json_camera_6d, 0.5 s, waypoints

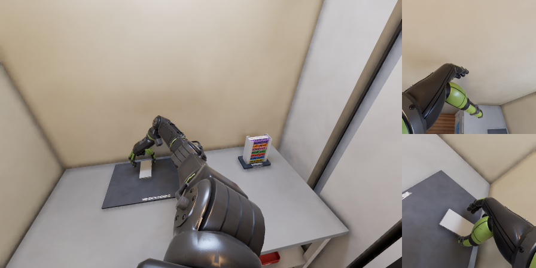R -277 139 847, -2 84 55, -97 11 -20, 73, tips 15 3 124, 24 91 125, 6 91 126, -10 40 66, -22 39 60. L -413 -51 -102, -29 8 95, 90 -32 30, 96, tips 15 12 123, 21 -106 124, 4 -106 125, -13 -107 122, -28 -104 102. Base. Head -79 33. Camera 1448, 0 -83 -55
{"right": {"position": [-0.277, 0.139, 0.847], "rotation": [0.230, 0.535, -0.813, -0.973, 0.113, -0.202], "gripper": 0.073, "thumb": [0.015, 0.003, 0.124], "index": [0.024, 0.091, 0.125], "middle": [0.006, 0.091, 0.126], "ring": [-0.010, 0.040, 0.066], "little": [-0.022, 0.039, 0.060]}, "left": {"position": [-0.413, -0.051, -0.102], "rotation": [-0.324, -0.946, -0.025, 0.899, -0.316, 0.302], "gripper": 0.096, "thumb": [0.015, 0.012, 0.123], "index": [0.021, -0.106, 0.124], "middle": [0.004, -0.106, 0.125], "ring": [-0.013, -0.107, 0.122], "little": [-0.028, -0.104, 0.102]}, "base": [0.000, 0.000, 0.000], "head": [-1.379, 0.583]}

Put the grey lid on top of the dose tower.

{"right": {"position": [-0.280, 0.171, 0.869], "rotation": [0.231, 0.535, -0.813, -0.973, 0.113, -0.202], "gripper": 0.073, "thumb": [0.015, 0.002, 0.125], "index": [0.024, 0.092, 0.125], "middle": [0.007, 0.092, 0.125], "ring": [-0.010, 0.040, 0.066], "little": [-0.021, 0.038, 0.059]}, "left": {"position": [-0.413, -0.051, -0.101], "rotation": [-0.324, -0.946, -0.025, 0.900, -0.316, 0.302], "gripper": 0.096, "thumb": [0.015, 0.012, 0.123], "index": [0.021, -0.106, 0.124], "middle": [0.004, -0.106, 0.125], "ring": [-0.013, -0.107, 0.122], "little": [-0.028, -0.104, 0.102]}, "base": [0.000, 0.000, 0.000], "head": [-1.378, 0.583]}
